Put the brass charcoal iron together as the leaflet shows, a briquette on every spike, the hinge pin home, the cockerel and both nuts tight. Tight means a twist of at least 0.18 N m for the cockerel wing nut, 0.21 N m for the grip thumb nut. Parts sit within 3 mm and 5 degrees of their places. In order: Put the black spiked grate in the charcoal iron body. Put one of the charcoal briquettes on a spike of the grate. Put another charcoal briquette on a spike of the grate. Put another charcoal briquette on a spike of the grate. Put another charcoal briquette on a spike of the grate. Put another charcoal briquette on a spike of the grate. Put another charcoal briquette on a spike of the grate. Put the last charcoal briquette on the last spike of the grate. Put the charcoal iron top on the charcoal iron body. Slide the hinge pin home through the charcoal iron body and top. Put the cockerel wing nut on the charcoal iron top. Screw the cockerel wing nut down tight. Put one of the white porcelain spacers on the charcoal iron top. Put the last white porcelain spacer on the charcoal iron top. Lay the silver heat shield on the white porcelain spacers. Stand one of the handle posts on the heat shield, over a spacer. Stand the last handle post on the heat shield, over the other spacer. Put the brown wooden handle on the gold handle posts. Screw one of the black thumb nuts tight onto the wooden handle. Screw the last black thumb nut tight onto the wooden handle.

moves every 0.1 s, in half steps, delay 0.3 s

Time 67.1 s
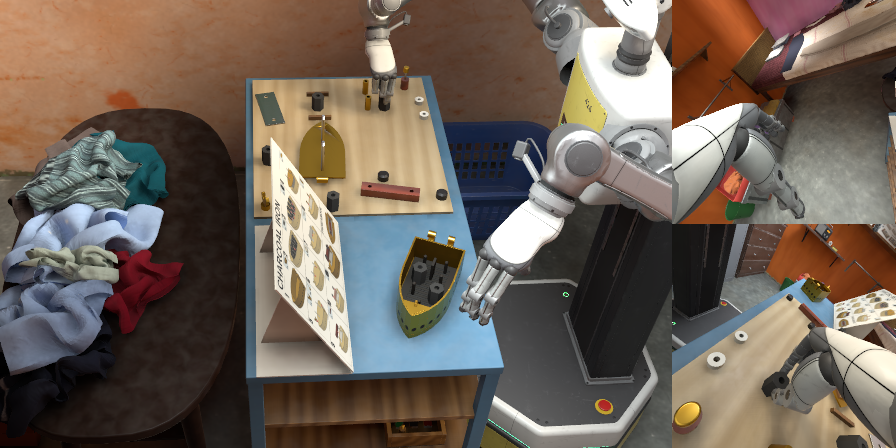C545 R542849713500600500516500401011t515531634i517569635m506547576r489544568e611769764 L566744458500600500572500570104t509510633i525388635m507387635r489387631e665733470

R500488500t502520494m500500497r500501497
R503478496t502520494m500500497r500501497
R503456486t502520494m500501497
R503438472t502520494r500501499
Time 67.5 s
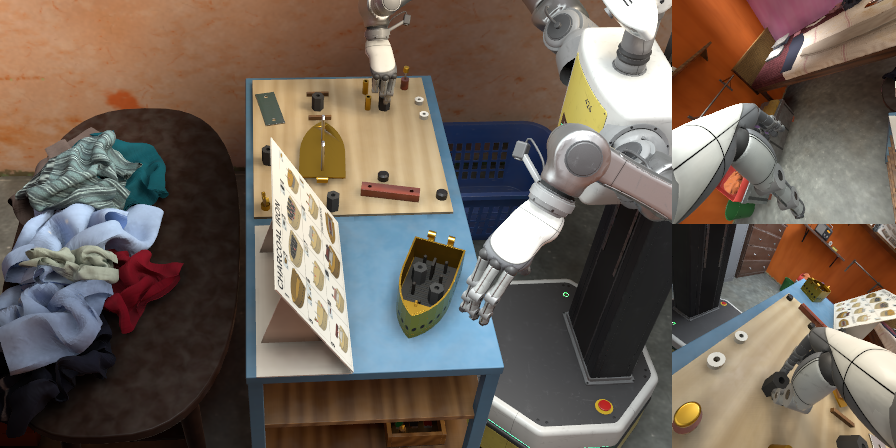C545 R542849713500600500516500401011t515531634i517570635m507547572r489544564e611769764 L566744458500600500572500570104t509510633i525388635m507387635r489387631e665733470

R504428448t502520494m500501499r500501499
R506428428498502500500t501520494
R507442410t501520494e476490489
R507462400t501520494
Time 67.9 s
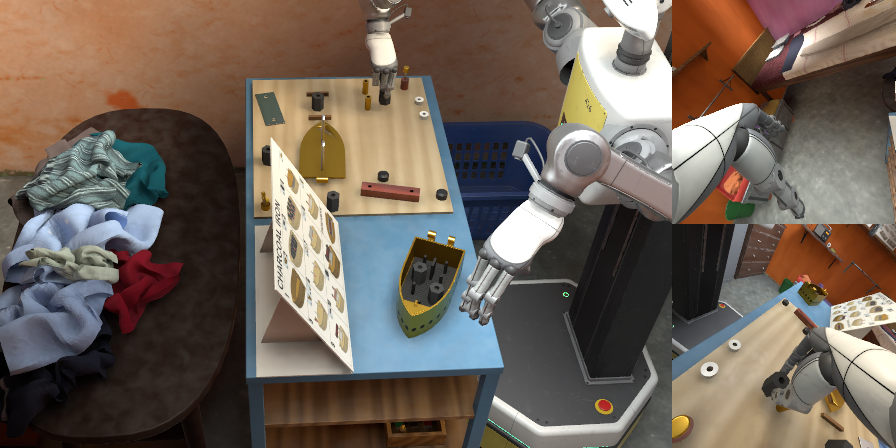C545 R542841710500600500516500401011t515531634i517570635m507548568r489546561e611766764 L566744458500600500572500570104t509510633i525388635m507387635r489387631e665733470

R508480396t501520494
R509492394t501520494
R509498394498502502500t501520494
R508500396t501520494
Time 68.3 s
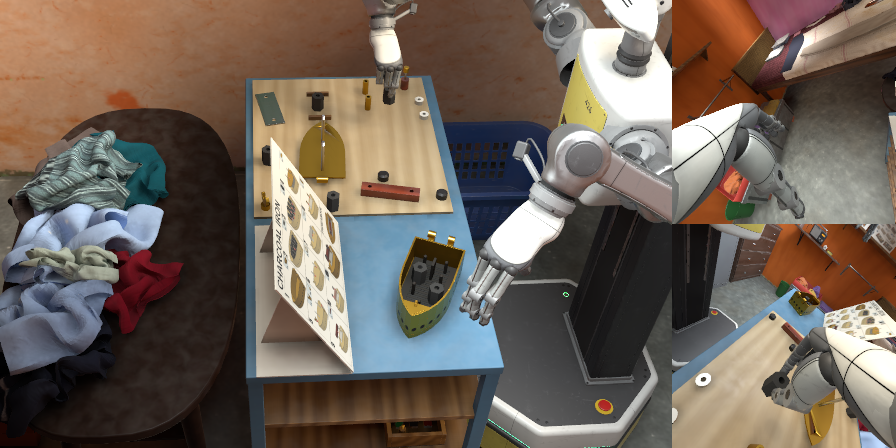C545 R543829692500600500515500401011t515531634i517570635m507548568r489546560e607764762 L566745458500600500572500570104t509510633i525388635m507387635r489387631e665734470

R508500396t501520494e436526465
R508500396t501520494e429526458
R509498394t501520494e430526454
R509500394t501520494
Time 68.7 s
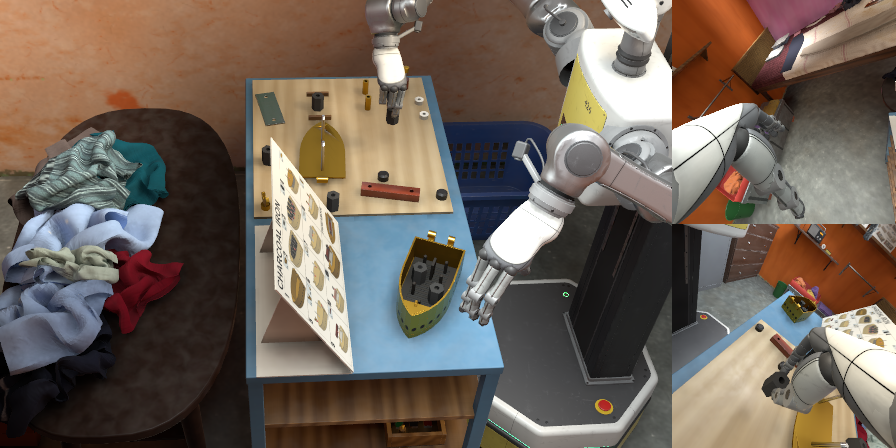C545 R544828670500600500514500401011t515531634i517570635m507548568r489546560e596769758 L566745458500600500572500570104t509510633i525388635m507387635r489387631e665734470

R508500396500502502500t501520494
R508498396t501520494
R509498394t501520494
R509500394t501520494
